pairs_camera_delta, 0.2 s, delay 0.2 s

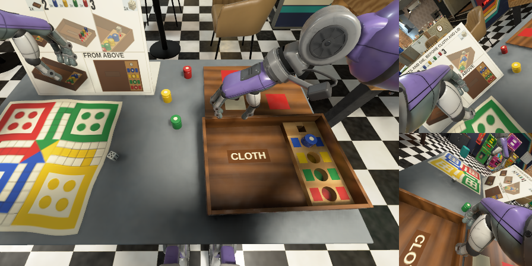R 86 -50 405, 0 51 86, -99 -14 9, 48, tips 15 15 124, 23 79 125, 6 78 125, -10 40 66. L -328 -157 374, 0 50 87, -17 85 -49, 39, tips 15 -20 124, 21 -74 125, 4 -74 125, -12 -75 122. Base. Head 0 60. Camera 428, 0 -50 -87

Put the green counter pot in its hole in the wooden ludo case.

R: position x=-101 y=-15 z=+12 rotation rx=+0.6 ry=+2.4 rz=+4.9 grip=+1 thumb thumb_x=+0 thumb_y=+0 thumb_z=+0 index index_x=+0 index_y=+0 index_z=+0 middle middle_x=+0 middle_y=+0 middle_z=+0 ring ring_x=+0 ring_y=+1 ring_z=-1 | L: position x=+0 y=+0 z=+0 rotation rx=+0.0 ry=+0.1 rz=+0.0 grip=+1 thumb thumb_x=+0 thumb_y=+0 thumb_z=+0 index index_x=+0 index_y=-1 index_z=+0 middle middle_x=+0 middle_y=+0 middle_z=+0 ring ring_x=+0 ring_y=+0 ring_z=+0 | base forward=+0 left=+0 turn_left=+0.0
